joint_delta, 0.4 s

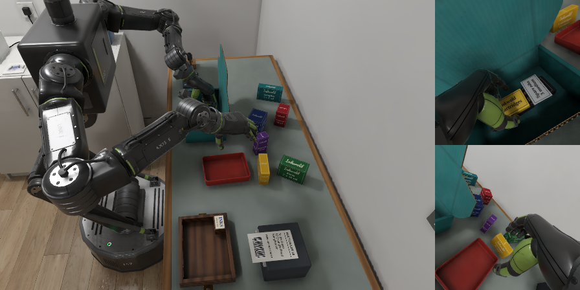R joints 68 76 -65 116 75 -49 20, 489 -280 171, 14 13 -98, 90 39 18, 73, tips 15 3 124, 21 91 125, 4 91 125, -13 91 122, -28 91 109. L joints 67 36 -90 122 32 -71 93, 420 18 45, -4 -26 -96, -99 11 1, 38, tips 15 -10 124, 15 -83 126, 6 -44 74, -10 -41 65, -22 -39 60. Torso joints 428. Base. Camera 369 -892 789, 8 69 -72, 99 -11 1

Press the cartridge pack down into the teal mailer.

R468512509477614564520505t500498500i500502500m500502500r500502500l500505498 L546516534534569467486499t500501500i500500500m500500500r500500500l500500500 B500500500
